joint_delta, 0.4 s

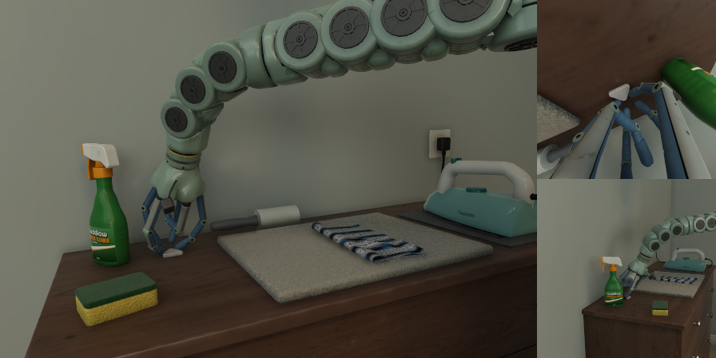R joints -26 32 -8 -1 -17 20 32, 687 429 14, 45 12 -88, 86 22 47, 44, tips 0 39 107, 16 -5 191, 13 19 191, -13 18 191, -16 -5 191. Torso joints 185. Camera -73 522 241, 92 -38 -13, -39 -92 -4

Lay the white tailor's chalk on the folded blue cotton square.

R510495491494559542475499t500500499i497501500m500500500r500500500l503501500
